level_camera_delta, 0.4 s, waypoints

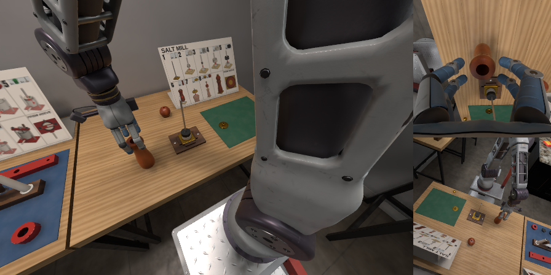R -234 337 283, 0 100 -1, -47 1 88, 61, tips 18 -39 146, 18 38 146, -18 39 146, -18 -39 146. Camera 483, 0 76 65, 100 0 0

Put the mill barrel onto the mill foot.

R499512500500500500499t500500500i500500500m500499500
